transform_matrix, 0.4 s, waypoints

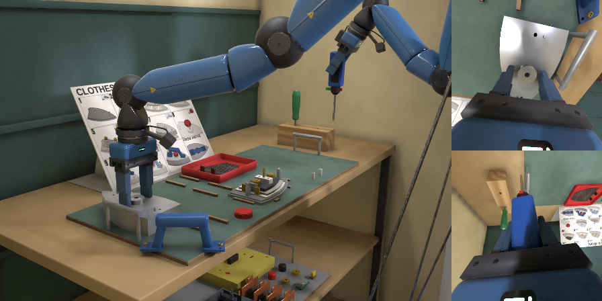R 463 -280 289, 50 8 -86, -17 99 0, 46. L 573 473 64, 0 0 -100, 0 100 0, 52. Base. Camera -165 1154 427, 57 -78 -26, -81 -59 1
right matrix: -0.852 -0.171 0.495 0.463 -0.148 0.985 0.084 -0.280 -0.503 -0.001 -0.865 0.289; gripper: 0.046
left matrix: -1.000 0.002 -0.003 0.573 0.002 1.000 -0.002 0.473 0.003 -0.002 -1.000 0.064; gripper: 0.052
base: 0.000 0.000 0.000

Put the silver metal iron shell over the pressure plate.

right matrix: -0.852 -0.171 0.496 0.462 -0.148 0.985 0.084 -0.280 -0.503 -0.002 -0.864 0.290; gripper: 0.036
left matrix: -1.000 0.002 -0.003 0.572 0.002 1.000 -0.003 0.473 0.003 -0.003 -1.000 0.063; gripper: 0.012
